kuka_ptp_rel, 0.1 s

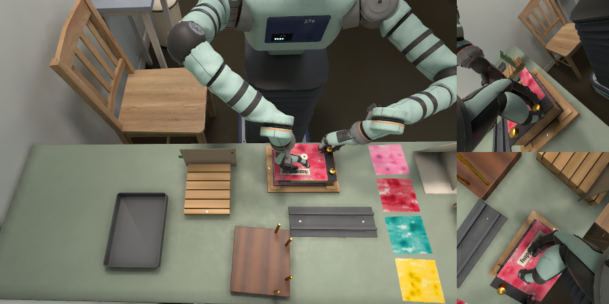R joints 126 44 -117 97 135 -46 173, 548 1 92, 17 80 -57, -12 -56 -82, 35, tips 12 15 104, 20 63 105, 5 63 106. L joints 69 58 -48 109 119 -79 -8, 480 101 73, 0 1 -100, 0 100 1, 11, tips 13 -28 104, 20 -51 105, 6 -52 105. Torso joints 152. Base. Camera 893 -163 883, -45 -6 -89, -2 100 -5

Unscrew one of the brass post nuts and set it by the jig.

R: PTP_REL {A1 -0.03, A2 -0.01, A3 0.01, A4 -0.05, A5 0.03, A6 -0.02, A7 -0.03}
R: GRIP(40.8)
L: PTP_REL {A1 0.41, A2 1.38, A3 -1.63, A4 4.04, A5 -9.76, A6 1.83, A7 16.42}
L: GRIP(0.0)
